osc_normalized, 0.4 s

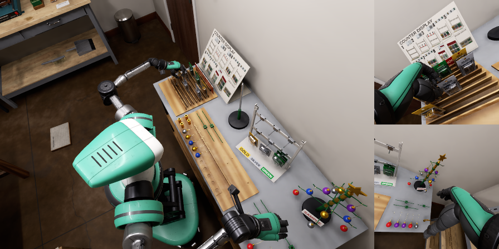R 506 -309 433, 0 0 -100, 100 0 0, 96, tips 15 -12 123, 21 106 124, 4 106 125, -13 107 122, -28 104 102. L 287 680 143, 21 -7 -97, -93 -31 -18, 17, tips 15 -31 125, 23 -63 126, 6 -62 125, -10 -40 66, -22 -39 60. Base. Camera 354 -392 1301, -5 51 -86, 98 -12 -13

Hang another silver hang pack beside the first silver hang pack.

[0.000, 0.000, 0.000, 0.000, 0.000, 0.000, -1.00, 0.000, 0.000, 0.000, 0.000, 0.000, 0.000, 0.000, 0.000, 0.000, 0.000, 0.000, 0.000, 0.000, 0.000, 0.000, 0.056, 0.016, -0.039, 0.000, 0.000, 0.000, 0.65, 0.000, 0.000, 0.000, 0.000, 0.000, 0.000, 0.000, 0.000, 0.000, 0.000, 0.000, 0.000, 0.000, 0.000, 0.000, 0.000, 0.000, 0.000]
